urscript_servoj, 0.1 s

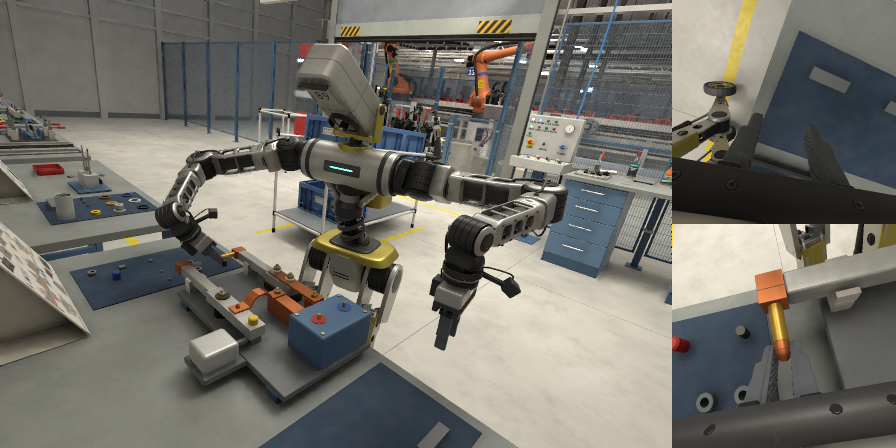R joints 62 62 -81 97 -75 101 49, 298 -295 70, -62 17 -77, 26 97 0, 15. L joints 117 79 -122 105 -86 84 -71, 389 413 167, 0 0 -100, 100 -9 0, 45. Torso joints 430. Base. Camera 1031 489 588, -83 -44 -34, -50 86 10
servoj([1.0800, 1.0830, -1.4211, 1.6889, -1.3053, 1.7692, 0.8634]) # right
rq_move(221) # right
servoj([2.0503, 1.3818, -2.1245, 1.8255, -1.5044, 1.4724, -1.2477]) # left
rq_move(150) # left
set_torso([0.430])
set_base([0.000, 0.000, 0.0000])

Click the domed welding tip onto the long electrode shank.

servoj([1.0812, 1.0745, -1.4209, 1.6729, -1.3028, 1.7768, 0.8574]) # right
rq_move(255) # right
servoj([2.0496, 1.3807, -2.1248, 1.8245, -1.5042, 1.4715, -1.2479]) # left
